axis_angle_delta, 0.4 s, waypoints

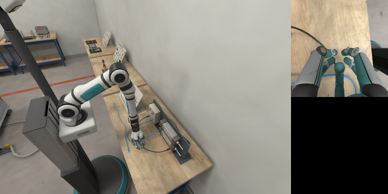R 426 -176 82, 0 -43 -90, -49 79 -38, 27, tips 0 -22 146, 21 -7 147, 12 17 147, 12 -17 93, -19 -7 147. Base. Camera 223 -696 1090, 33 68 -65, 90 -43 1

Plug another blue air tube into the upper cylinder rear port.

position: 0.1 -0.2 -0.1; rotation: 0.90 0.43 0.07 0.2; gripper: 2.6; index: 0.0 0.0 0.0; middle: 0.0 0.0 0.0; ring: 0.0 0.0 0.0; little: 0.0 0.0 -0.1
base: -0.7 0.7 0.0
